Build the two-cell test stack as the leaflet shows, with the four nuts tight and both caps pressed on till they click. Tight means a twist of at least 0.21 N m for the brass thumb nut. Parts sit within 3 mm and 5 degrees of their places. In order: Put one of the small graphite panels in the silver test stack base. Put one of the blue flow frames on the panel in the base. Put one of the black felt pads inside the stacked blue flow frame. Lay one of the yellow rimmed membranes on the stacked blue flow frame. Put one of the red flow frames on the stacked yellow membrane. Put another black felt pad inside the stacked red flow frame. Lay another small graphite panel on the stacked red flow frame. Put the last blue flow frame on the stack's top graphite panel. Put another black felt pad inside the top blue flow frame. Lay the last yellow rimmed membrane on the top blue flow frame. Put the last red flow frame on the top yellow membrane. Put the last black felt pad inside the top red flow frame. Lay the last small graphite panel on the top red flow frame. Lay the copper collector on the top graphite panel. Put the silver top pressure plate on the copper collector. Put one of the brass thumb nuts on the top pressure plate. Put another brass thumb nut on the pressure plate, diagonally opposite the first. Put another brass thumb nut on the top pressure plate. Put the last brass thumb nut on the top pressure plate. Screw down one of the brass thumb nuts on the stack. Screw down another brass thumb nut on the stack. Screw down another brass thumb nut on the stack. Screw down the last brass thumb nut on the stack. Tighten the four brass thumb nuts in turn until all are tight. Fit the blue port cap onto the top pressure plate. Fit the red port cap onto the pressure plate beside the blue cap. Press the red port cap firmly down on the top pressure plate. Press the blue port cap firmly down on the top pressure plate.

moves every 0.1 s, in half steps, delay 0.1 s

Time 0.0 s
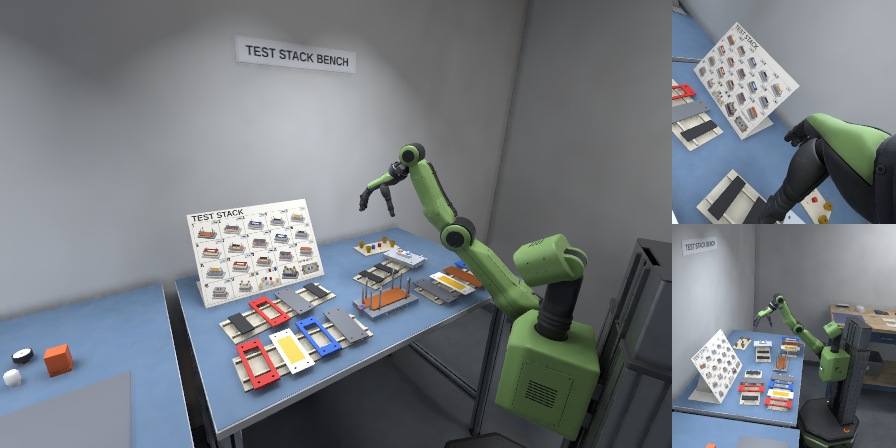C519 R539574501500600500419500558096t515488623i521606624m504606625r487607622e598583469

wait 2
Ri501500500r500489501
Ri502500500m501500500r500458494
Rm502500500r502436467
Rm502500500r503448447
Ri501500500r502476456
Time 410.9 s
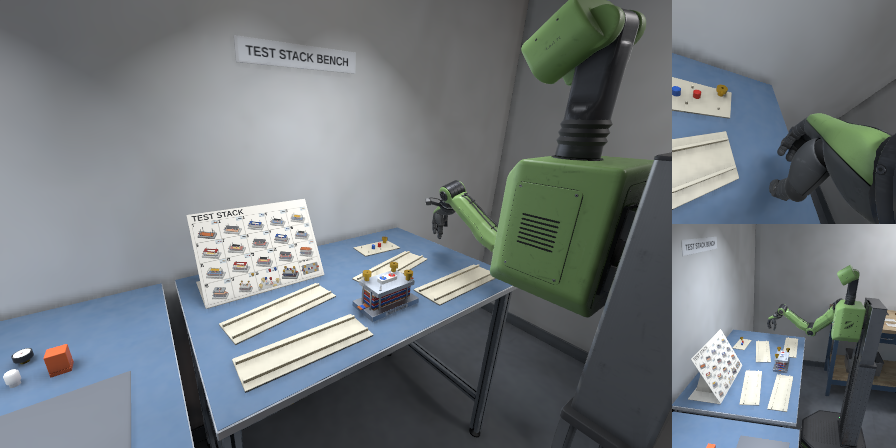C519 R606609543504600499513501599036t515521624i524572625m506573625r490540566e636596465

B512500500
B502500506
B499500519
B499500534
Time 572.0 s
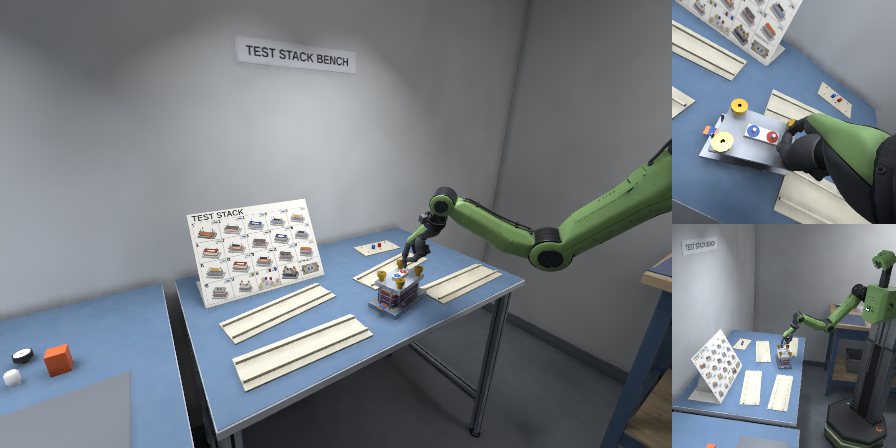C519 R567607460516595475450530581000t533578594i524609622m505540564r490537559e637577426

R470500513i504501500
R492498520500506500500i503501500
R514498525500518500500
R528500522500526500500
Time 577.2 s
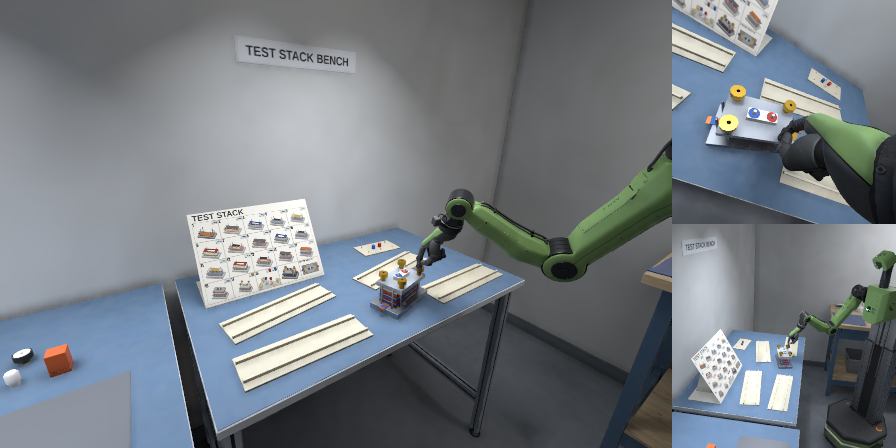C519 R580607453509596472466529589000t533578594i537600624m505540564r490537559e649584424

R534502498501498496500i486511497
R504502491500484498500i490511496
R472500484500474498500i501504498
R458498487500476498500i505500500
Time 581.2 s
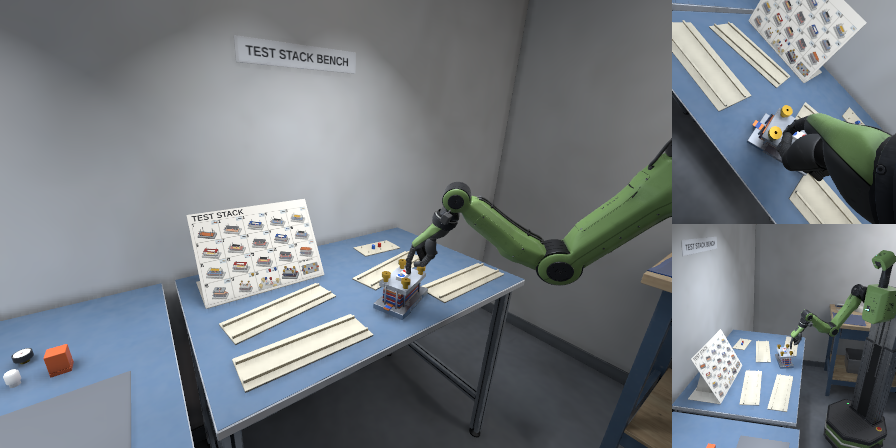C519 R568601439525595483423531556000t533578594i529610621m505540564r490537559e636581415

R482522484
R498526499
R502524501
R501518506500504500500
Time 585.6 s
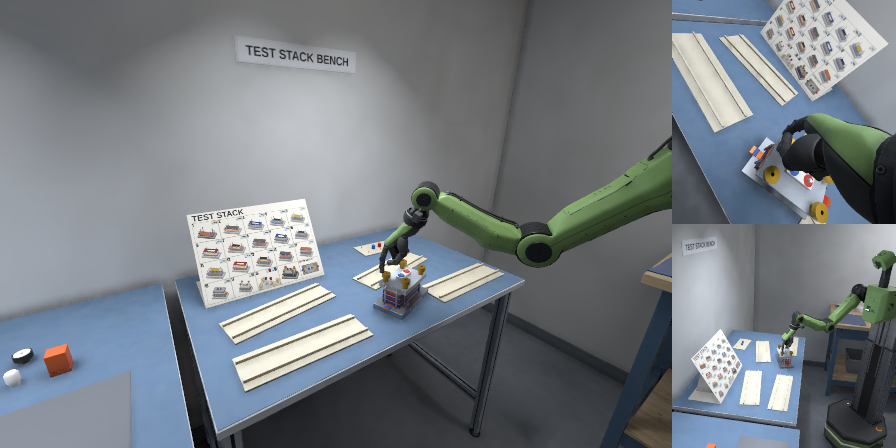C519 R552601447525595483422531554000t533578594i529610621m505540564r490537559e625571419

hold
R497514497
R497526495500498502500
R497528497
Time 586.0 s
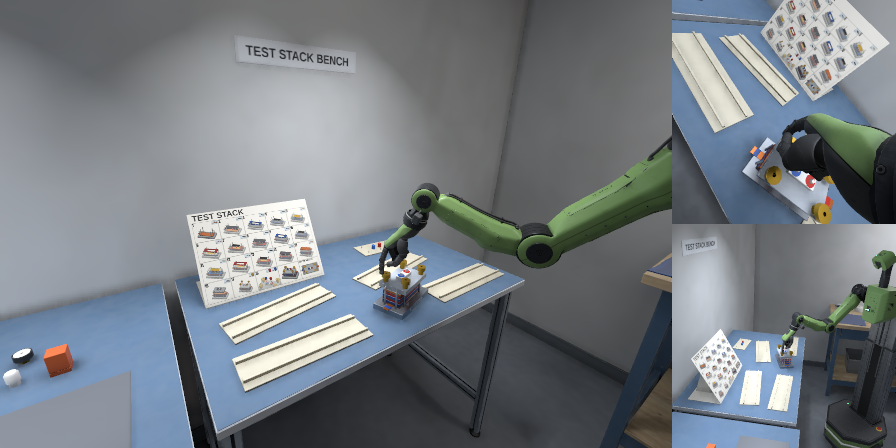C519 R552604447525595483421530554000t533578594i529610621m505540564r490537559e625572418

R499522502500500500500
R499512515500506500500
R500504527500512500500
R510500533500520500500
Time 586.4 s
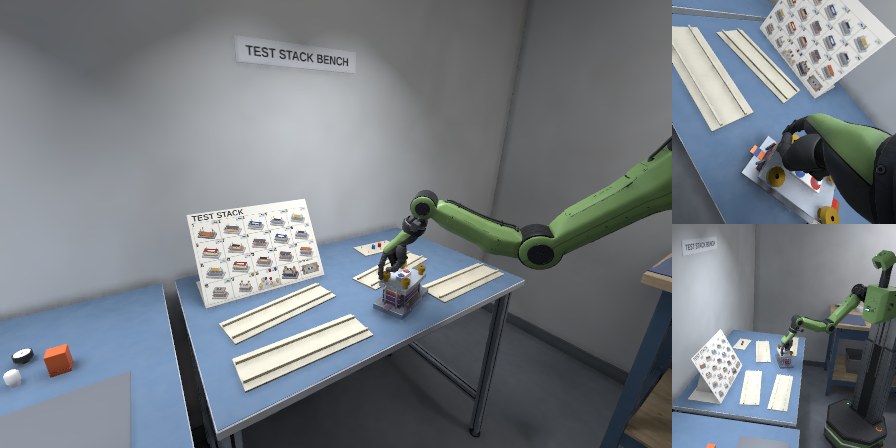C519 R551607449524595482424530557000t533578594i530610621m505540564r490537559e625572420

R524500531500524500500
R536502520500520500500i498499500
R538500505500514500500i497497501
R528500487500502500500i498496501
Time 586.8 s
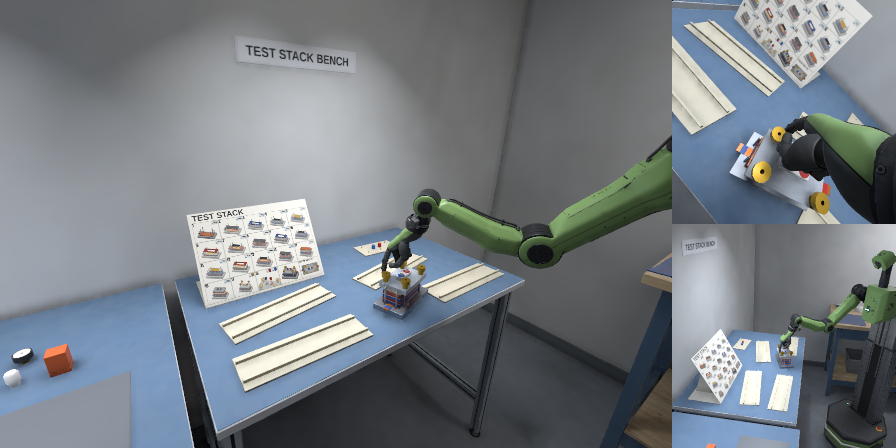C519 R557608453521595479432530567000t533578594i529611621m505540564r490537559e630574422

R511498475500490500500i500498501
R490500467500480500500
R474500469500476500500
R461500474500478500500i505498501
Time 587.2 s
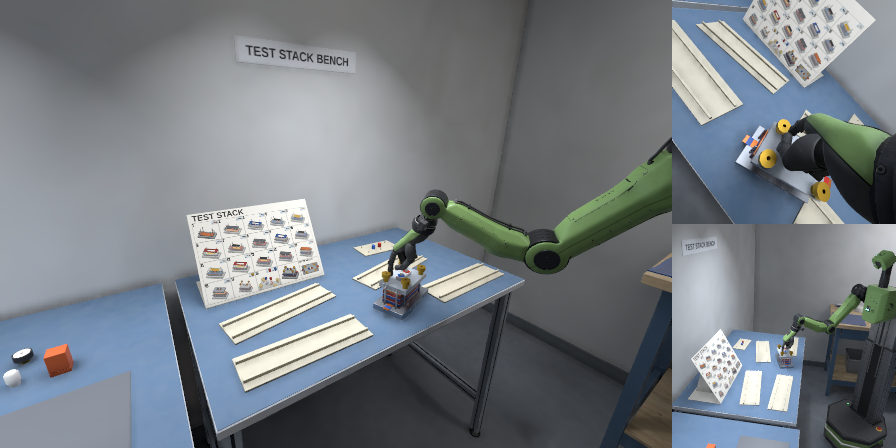C519 R558607450523596481426530561000t533578594i519610621m505540564r490537559e631576420

R451500477498482500500i510499500
R456500486498492500500i514503499
R464502496498500500500i518505499
R479502505499508502500i519507499
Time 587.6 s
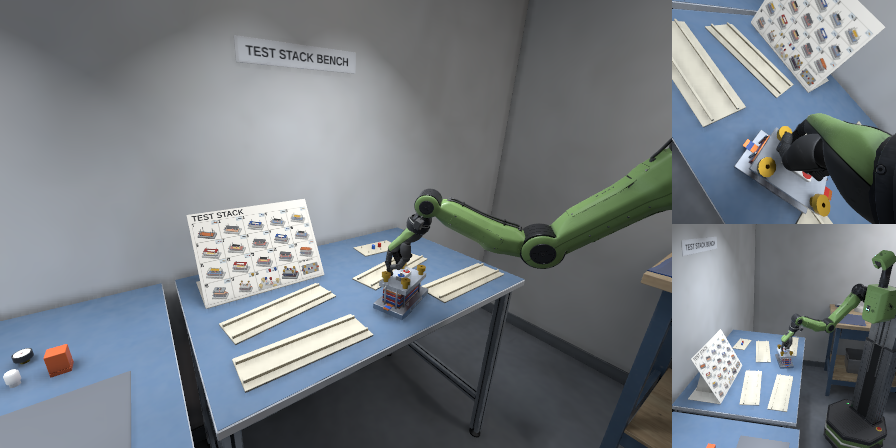C519 R555607452524595481426531560000t533578594i516597624m505540564r490537559e627572421

R496502509499514502500i519513496
R510502506500514502500i515514496
R516502498500508500500i514514495
R513500485500498500500i510512495
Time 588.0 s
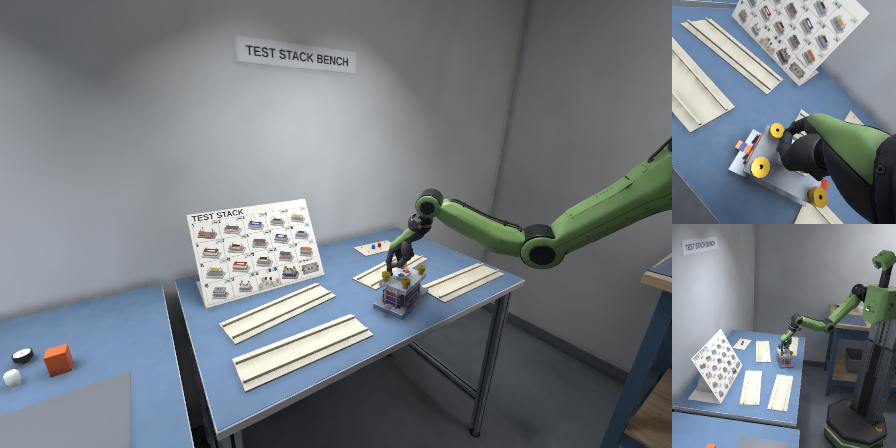C519 R558608453521595479433530567000t533578594i532602624m505540564r490537559e630574422

R504498472500488500500i508513494
R485498464500480500500i507512494
R468498460500474500500
R452498462500474502500i510507496
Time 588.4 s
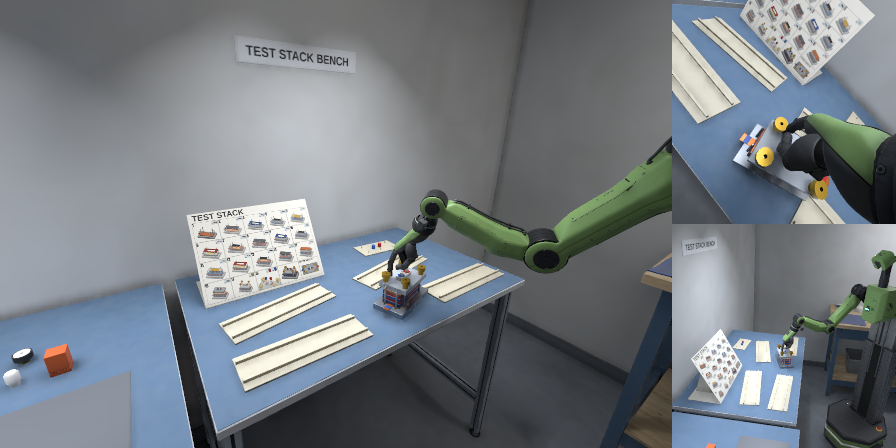C519 R559608451524595481427531562000t533578594i525614620m505540564r490537559e631575420

R444498470499480502500i513506497
R446498482499490502500i517506497
R455500492499498502500i521510495
R474500502501506504500i522511495
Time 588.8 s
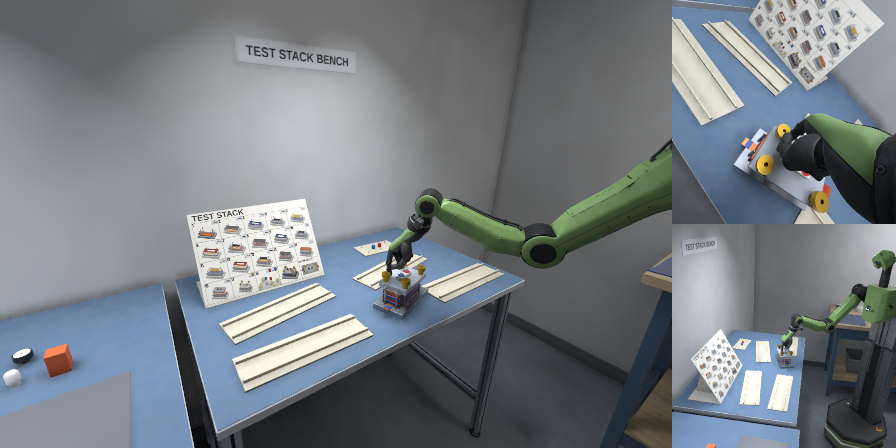C519 R556607452524595481427531561000t533578594i520604624m505540564r490537559e627572421

R491500506501512504500i521512493
R515502503500512500500i515505495
R533500500500510500500i497498501
R530498489500500500500i491493504
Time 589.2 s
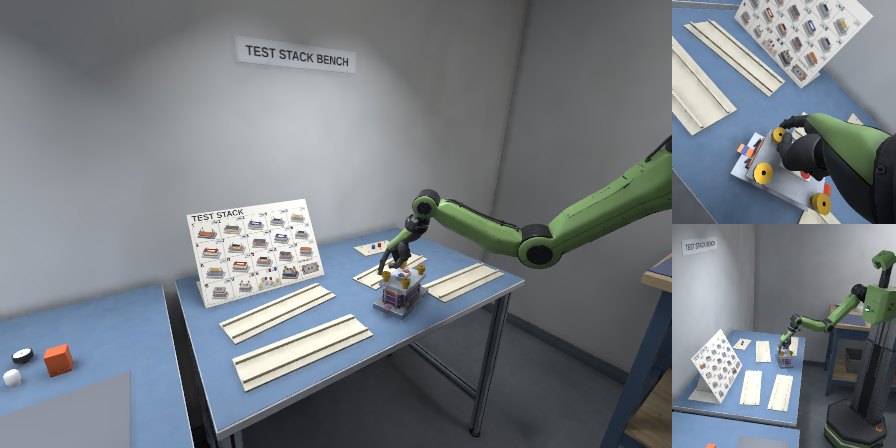C519 R557607453521595479432530567000t533578594i543620615m505540564r490537559e630574422

R513500476500490500500i488493505
R490502465500480498500i493492504
R474500461500476498500i495491504
R463500466498476499500i500489505
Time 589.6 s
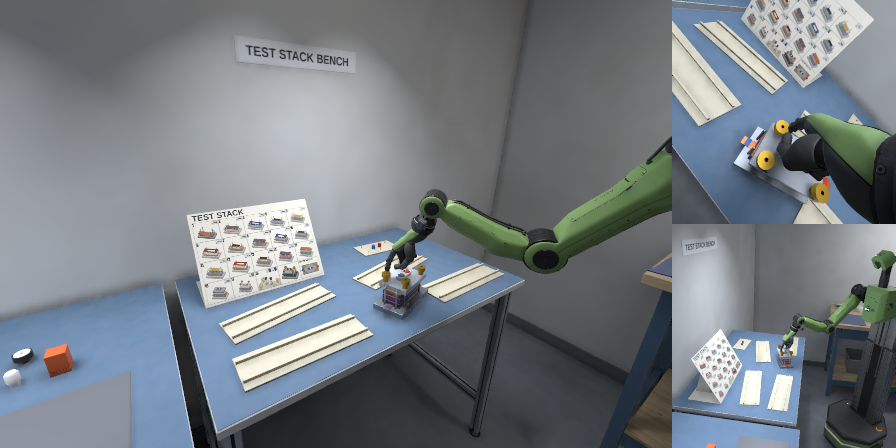C519 R558607450523596481427529561000t533578594i520620617m505540564r490537559e630575420

R457500475498482500500i505488506
R464502488498494500500i511486506
R475502500498504500500i514488505
R483502496i515492503
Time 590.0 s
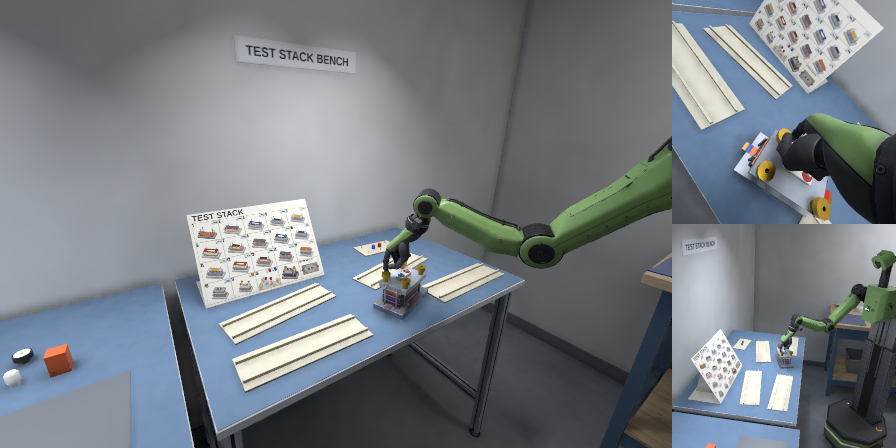C519 R554607452523595481426530561000t533578594i517606622m505540564r490537559e627572421

Ri514495502
R488502484i513496501
Ri513496501
R490502482498498500500i513499500
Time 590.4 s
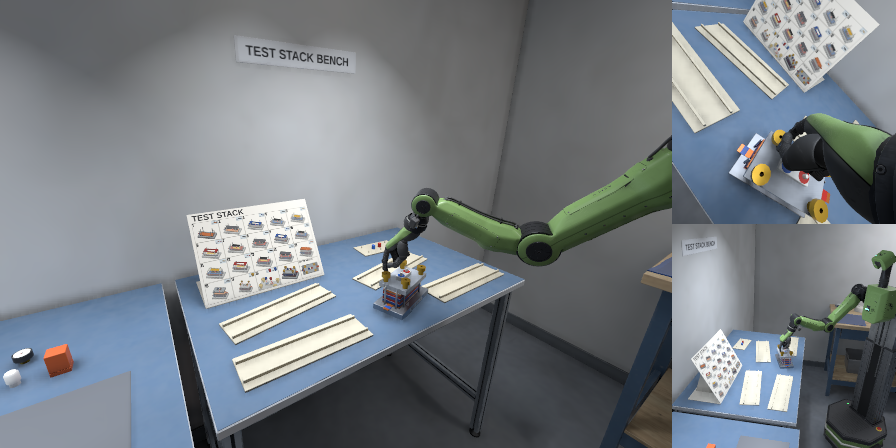C519 R554607454523596481427530561000t533578594i522603623m505540564r490537559e627572422

R504504491498506500500i513498500
R518502500498514500500i513499500
R515496503498514500500i512499499
R505488505498508499500i509500499
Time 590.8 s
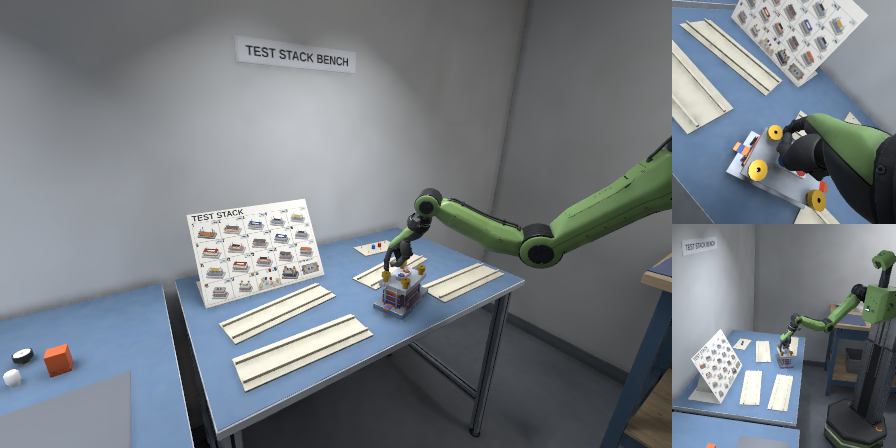C519 R557607455520596479433529568000t533578594i535605622m505540564r490537559e630573423

R499476502i506501499
R498464500500500500500i503502499
R498458499i500503499
R500456500i493503500
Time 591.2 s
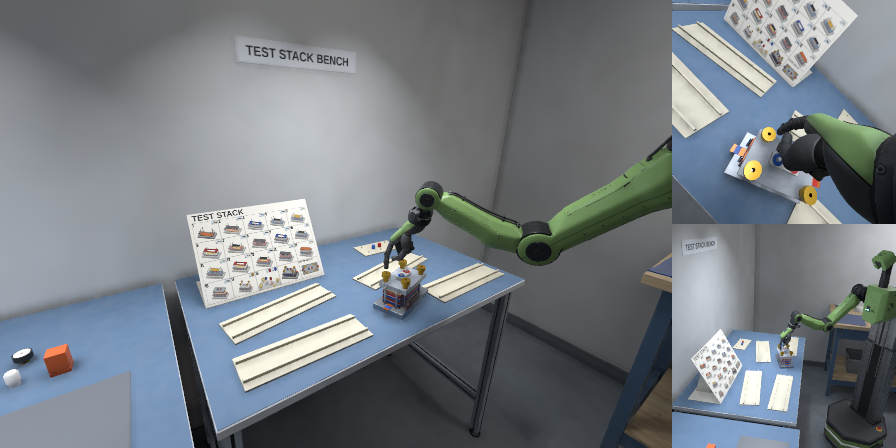C519 R557600455521595478434530569000t533578594i540607621m505540564r490537559e628571424

R500470500500500500500i491503500
R500490498
Ri494501500
hold
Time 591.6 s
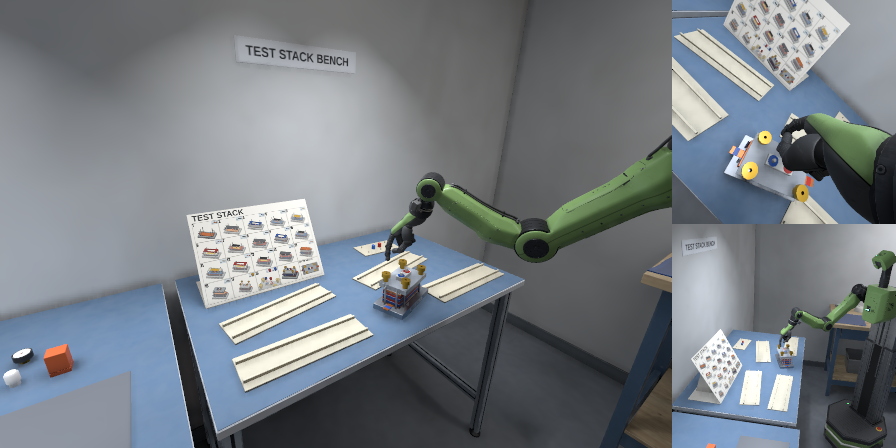C519 R557596455520595478434530569000t533578594i531610621m505540564r490537559e627570424

hold
Rt500494508m500499504
Rt497473524i497498502m500499522r500501501
Rt490436532i496497503m500526553r500501504
Rt487425523i496496503m501559556r500501505
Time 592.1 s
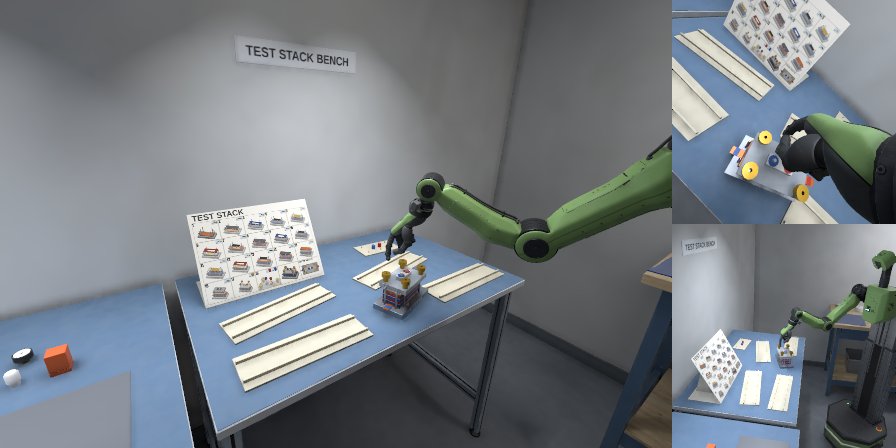C519 R557596455520595478434530569000t532564610i527610622m505537577r490538559e627570424

Rt486438507m501559538r500501505
Rt490463496m501541510r500502504
Ri499500500m501520500
hold
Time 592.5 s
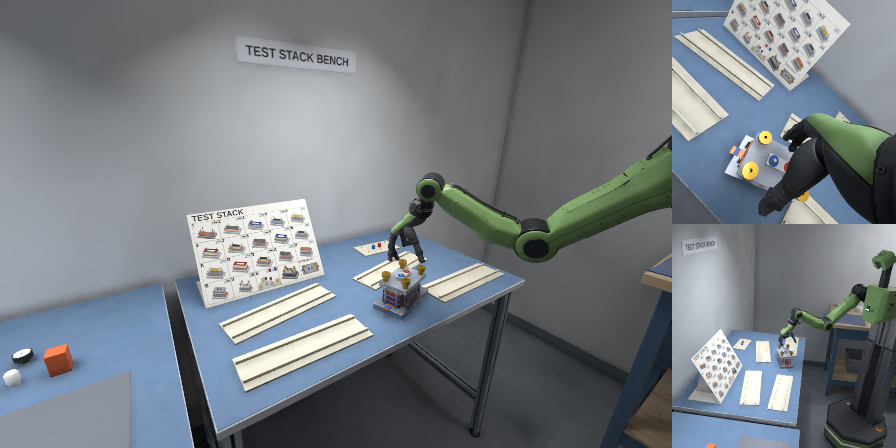C519 R557597455520595478434530569095t517492624i524606624m506598626r490540565e627570424

hold
R499506504503498503500
R498514511508494508500
R502522516514490515500
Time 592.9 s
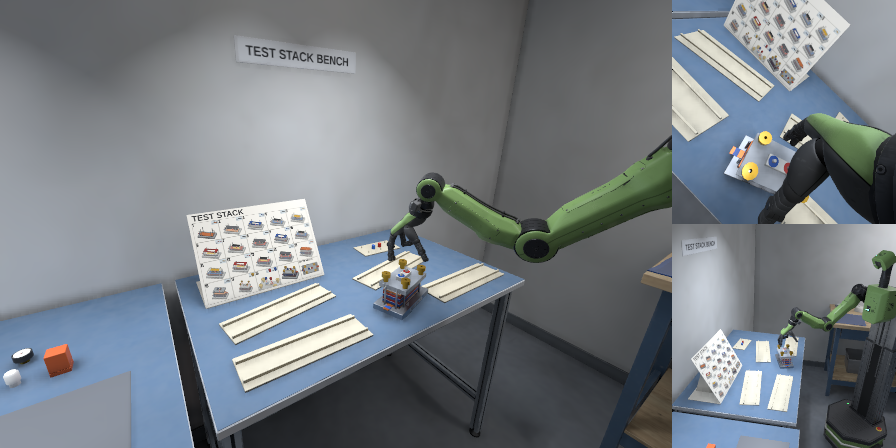C519 R557597456519596480433528569096t515488623i524606624m507606626r490540566e629572424

R503528520520488522500
R505532519522486524500
R506534517522486522500
R505544511514492515500
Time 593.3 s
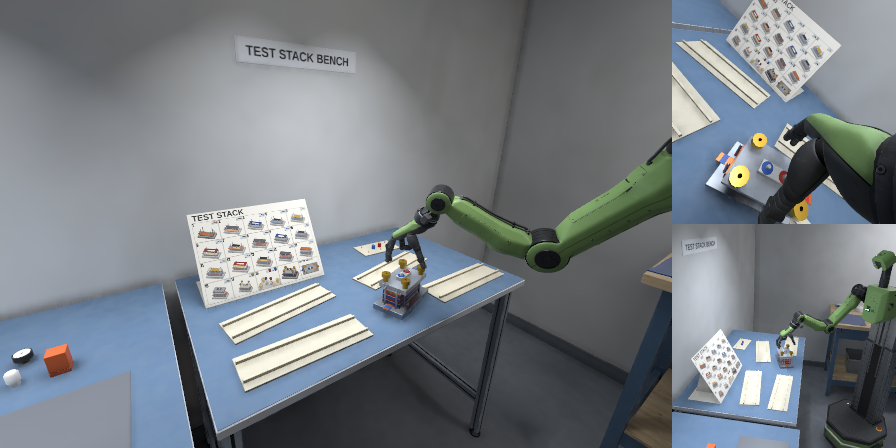C519 R557604461505600496424507565096t515488623i524606624m507606626r490540566e639580423

R501556506
R500552502500500502500
R500542498
R500528498
